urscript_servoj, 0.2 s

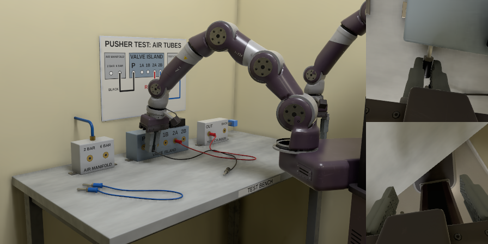R joints -40 10 9 126 0 35 40, 287 1 94, 0 0 -100, 0 -100 0, 94. L joints 52 36 9 89 8 34 -28, 381 570 57, 19 11 -98, 50 -87 0, 14. Torso joints 652. Base. Camera -932 766 393, 96 -23 -18, -23 -97 1
servoj([-0.6960, 0.1706, 0.1622, 2.2036, -0.0003, 0.6055, 0.6962]) # right
rq_move(0) # right
servoj([0.9076, 0.6370, 0.1549, 1.5474, 0.1467, 0.6020, -0.4969]) # left
rq_move(218) # left
set_torso([0.652])
set_base([0.000, 0.000, 0.0000])

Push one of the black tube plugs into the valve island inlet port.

servoj([-0.6955, 0.1725, 0.1623, 2.2019, -0.0001, 0.6056, 0.6956]) # right
servoj([0.8987, 0.6664, 0.1408, 1.5062, 0.1402, 0.6219, -0.4805]) # left
rq_move(255) # left
set_base([0.000, 0.000, 0.0001])
